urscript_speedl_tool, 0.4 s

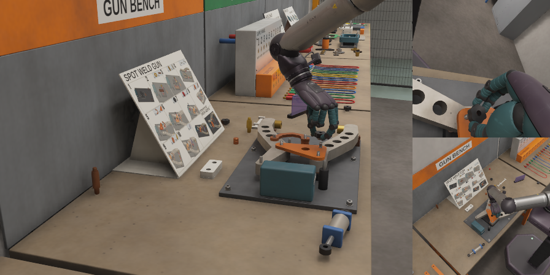R 286 378 1142, 1 100 0, 66 0 -75, 20, tips 15 28 124, 24 64 126, 5 62 125, -10 43 56, -22 41 51. Base. Camera 487, 0 32 95, 100 1 0

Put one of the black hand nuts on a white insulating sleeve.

speedl(in_tool([0.000, 0.000, 0.000, 0.00, 0.00, 0.00]), a=5)
rq_move(242)
set_thumb([0.000, 0.000, 0.000])
set_index([0.000, 0.000, 0.000])
set_middle([0.000, 0.000, 0.000])
set_ring([0.000, 0.000, 0.000])
set_little([0.000, 0.000, 0.000])
set_base([0.000, 0.000, 0.000])
